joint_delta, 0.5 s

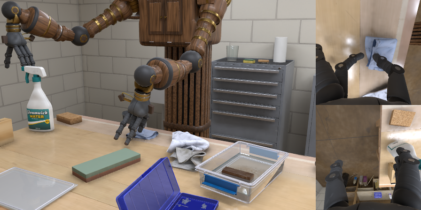R joints 51 23 62 16 -115 -102, 661 -452 255, 0 0 -100, 0 100 0, 126, tips 0 -75 145, 23 74 147, 0 74 147, -23 74 147. L joints 32 -5 61 11 -100 4, 597 130 32, -14 -26 -96, -99 2 14, 20, tips 0 20 145, 23 -103 129, 0 -18 146, -23 -101 131. Torso joints 941. Camera 1570 800 436, -83 -49 -25, -51 86 -1

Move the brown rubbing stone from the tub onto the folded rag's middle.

L532483541456442515531t500516500i500500500m500484500r500498498
